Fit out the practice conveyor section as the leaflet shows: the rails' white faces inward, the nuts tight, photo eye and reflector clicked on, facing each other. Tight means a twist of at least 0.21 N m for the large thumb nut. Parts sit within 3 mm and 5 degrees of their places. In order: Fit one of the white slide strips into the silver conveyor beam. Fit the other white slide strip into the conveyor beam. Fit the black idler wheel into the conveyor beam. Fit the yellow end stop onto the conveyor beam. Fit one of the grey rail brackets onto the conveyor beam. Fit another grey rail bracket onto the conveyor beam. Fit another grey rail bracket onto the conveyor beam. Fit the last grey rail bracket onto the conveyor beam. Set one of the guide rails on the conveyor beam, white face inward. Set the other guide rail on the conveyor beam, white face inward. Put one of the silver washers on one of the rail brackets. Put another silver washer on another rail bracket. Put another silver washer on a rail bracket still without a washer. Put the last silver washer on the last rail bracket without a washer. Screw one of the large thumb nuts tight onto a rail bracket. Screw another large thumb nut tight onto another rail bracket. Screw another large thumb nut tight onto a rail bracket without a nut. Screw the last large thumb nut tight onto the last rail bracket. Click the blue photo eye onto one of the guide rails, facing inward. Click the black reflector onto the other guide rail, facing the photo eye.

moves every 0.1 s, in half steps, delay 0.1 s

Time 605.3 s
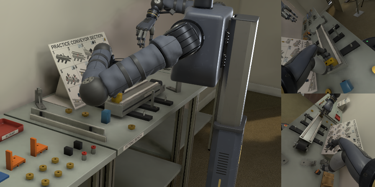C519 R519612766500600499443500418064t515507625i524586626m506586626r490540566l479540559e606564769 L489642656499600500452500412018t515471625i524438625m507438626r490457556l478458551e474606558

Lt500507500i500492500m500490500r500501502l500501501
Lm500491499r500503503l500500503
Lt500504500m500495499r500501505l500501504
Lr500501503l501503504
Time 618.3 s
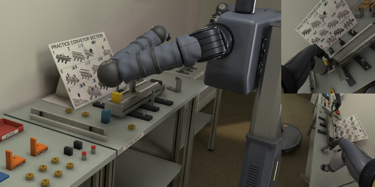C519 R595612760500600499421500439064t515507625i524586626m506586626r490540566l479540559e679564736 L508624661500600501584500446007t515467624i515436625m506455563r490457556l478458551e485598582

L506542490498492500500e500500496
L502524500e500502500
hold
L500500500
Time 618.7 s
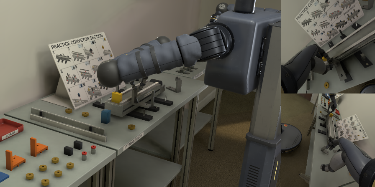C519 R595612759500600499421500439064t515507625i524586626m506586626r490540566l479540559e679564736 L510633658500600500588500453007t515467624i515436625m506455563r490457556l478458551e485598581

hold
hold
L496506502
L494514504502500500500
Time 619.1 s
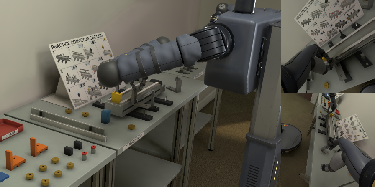C519 R595612759500600499421500439064t515507625i524586626m506586626r490540566l479540559e679564736 L510633658500600500588500453007t515467624i515436625m506455563r490457556l478458551e485598581

L494514504
L496510502
hold
L498500500
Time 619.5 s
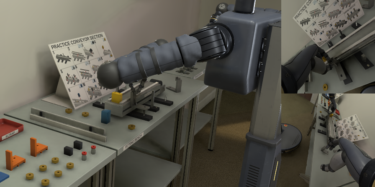C519 R595612760500600499421500439064t515507625i524586626m506586626r490540566l479540559e679564736 L509636659500600501588500453007t515467624i515436625m506455563r490457556l478458551e486599580

L498498500502498502500
hold
L502500500500500500500
hold
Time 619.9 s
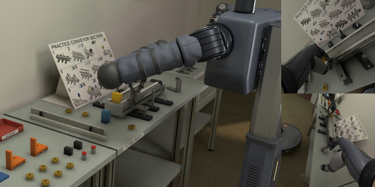C519 R595612760500600499421500439064t515507625i524586626m506586626r490540566l479540559e679564736 L508636659499600502589501454007t515467624i515436625m506455563r490457556l478458551e486599580

L500502500
L498504502
L498508500
L500510500
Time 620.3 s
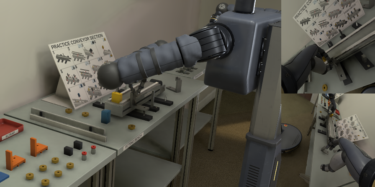C519 R595612759500600499421500439064t515507625i524586626m506586626r490540566l479540559e679564736 L508637659499600501589501454007t515467624i515436625m506455563r490457556l478458551e486599580

L500510500
L500510500
L500510500
L500510500
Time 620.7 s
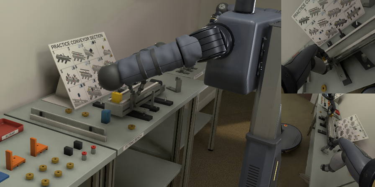C519 R595612759500600499421500439064t515507625i524586626m506586626r490540566l479540559e679564736 L508639659499600501589501454007t515467624i515436625m506455563r490457556l478458551e486600579

L500510500
L500512498
L500512498
L500510500
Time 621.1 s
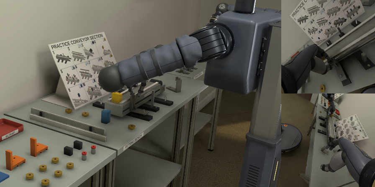C519 R595612759500600499421500439064t515507625i524586626m506586626r490540566l479540559e679564736 L508642659499600501589501454007t515467624i515436625m506455563r490457556l478458551e487601579

L500508500
L500506500
L500502500
hold
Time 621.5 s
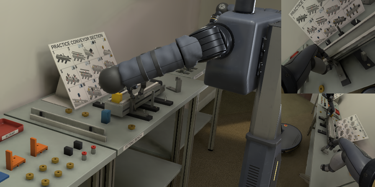C519 R595612759500600499421500439064t515507625i524586626m506586626r490540566l479540559e679564736 L508643659499600501589501454007t515468624i515436625m506455563r490457556l478458551e487602578

hold
Rt500499500i499501500
Rt500495500i497506500m500488496
Rt500488500i495513500m499470481
Rt501484499i494514499m499463463
Rt500486498i494513498m500472460
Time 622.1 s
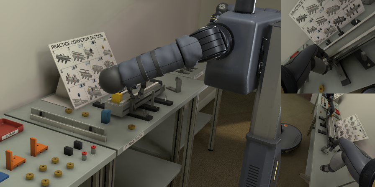C519 R595612759500600499421500439065t515502625i521593626m506572620r490540566l479540559e679564736 L508643659499600501589501454007t515468624i515436625m506455563r490457556l478458551e487602578

Rm501487472
Rt500496499m501496488
Rm501498493
Rm500500495
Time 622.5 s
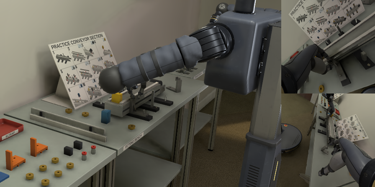C519 R595612759500600499421500439071t515488623i515606624m506544579r490540566l479540559e679564736 L508643659499600501589501454007t515468624i515436625m506455563r490457556l478458551e487602578

R488502502500502500500 Lt501494498i501507498
R468506503500506500500 Lt499500500i500501500
R440512507500512500500 Lt500501500i500498500
R414518510500520500500 Lt500502500i500497500
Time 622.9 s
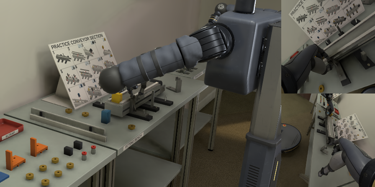C519 R592612760500600499420500440072t515488623i515606624m506544574r490540566l479540559e677565738 L508643659499600501589501454008t515469624i515436625m506455563r490457556l478458551e487602578

R398522512500528500500 Lt500503500i500496500
R392524512502532500500 Lt500509500i500493500m500501503r500501502l500501501
R390522512502536500500 L500488500t500509500i500495500m500501507r500503503l501502505
R390520512502540502500 L500464498t501506500m500502507r500501505l500501503
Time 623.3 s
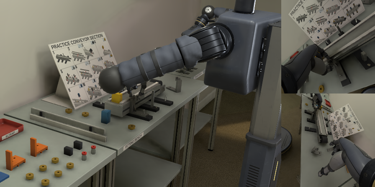C519 R572617762500600499410500457072t515488623i515606624m506544574r490540566l479540559e664572745 L508644659499600501589501454015t515473624i515431625m506455563r490457556l478458551e487602578

R390522512502542502500 L482446488m500501507r500501503l501502505e486466488
R392522514502544502500 L453440467m500500505r500500502l500501504e483450450
R390522512502544500500t500513502i500492502 L425446448r500499504l501501504e488446412
R390522510502542500500t500517502i500488502e412516512 L409456436r500499504e500448392
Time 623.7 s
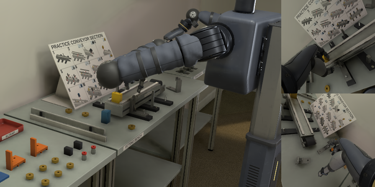C519 R548622765500600499401500486072t515488623i515606624m506544574r490540566l479540559e647579750 L504634656499600501589501454021t515479624i515428625m506457572r490459561l478461557e485596574

R390522510502542500500t500515501i500487501e406512506 L406466428500502498500r500500502e513446380
R390522514502542502500t500510500i500488500e402514500 L406470424r500501501l500500501
R390524514502538502500t500510500i500489500e398516492 L416472416500504500500r500501501
R392530514504534500500t500513500i500488500e390516484 L428470408
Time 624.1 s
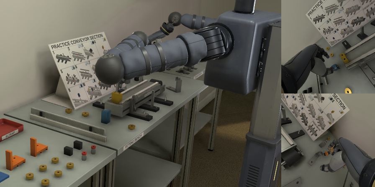C519 R524627767500600499401500517047t515505625i515591625m506544574r490540566l479540559e626583752 L484626641500600501588500453022t515479624i515428625m506456574r490459564l479461559e487584550

R400532512504530500500t500511500i500488500e394512478 L442470397500502500500r500501501
R412536510502524500500t500499500i500499500l500499500 L456472389500502500500
R438538509502516500500t500503499i500495499m500500499r500500499 L473472383498502500500r500500501
R466538505t500500499i500496500m501500500r500500501 L485472382498502500500
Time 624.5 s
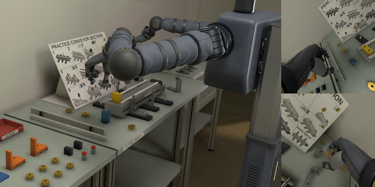C519 R502634770501600499407501538029t515517625i515578626m506544574r490540566l479539559e604585747 L470619619500600501587500451022t515479624i515428625m506456574r490460566l478461560e500572525

R488530506502504502500t500504500r500500501 L494474388500502500500
R498514504502502502500t500501500i500499500m500500501r500500501 L496476402500502500500
R502504502t500509499i500493499m500500499r500500498l500500499 L496482422
Rt500502500i500499500m499500500r500500499l501500500 L495488442
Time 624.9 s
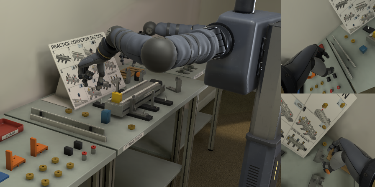C519 R498640771500600500409500541026t515518624i515574625m507544574r490540567l479539559e598588744 L468614595500600500586500449022t515479624i515428625m506456574r490460566l478461560e522559508

Rt500505499i500495499 L497494464
Rt500498501i500502501m500500501r500500501l500500501 L498498486
Le500508500
L500500500
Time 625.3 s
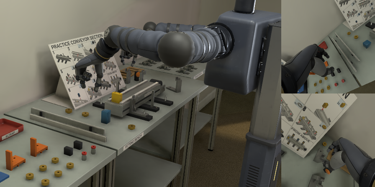C519 R497640771500600500409500541019t515523624i516571625m506543574r490540566l479539559e598588744 L467612586500600500586500449022t515479624i515428625m506456574r490460566l478461560e530555505

Rt500499500
hold
R500506500
R498520502500498500500
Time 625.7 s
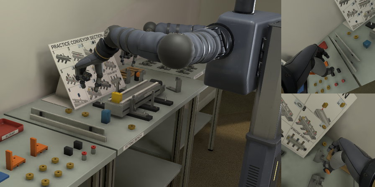C519 R497640771500600500409500541023t515521625i515573626m506543574r490540566l478539560e598588744 L467612586500600500586500449022t515479624i515428625m506456574r490460566l478461560e530556505

R496530502
R496528500
R498520500
R500510500
